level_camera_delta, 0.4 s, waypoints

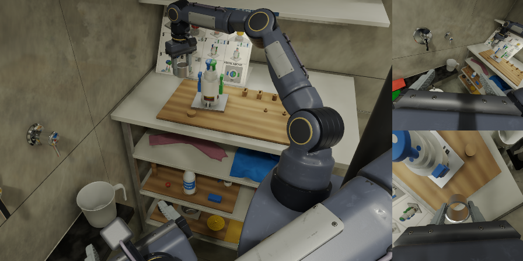R -61 579 1092, -1 100 0, -81 0 -58, 51. L -104 412 270, -42 44 80, 83 -17 53, 110. Base. Camera 707, -1 63 78, 100 1 0

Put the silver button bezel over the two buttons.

R532429482500412499496 L500500500500500500500 B500500500
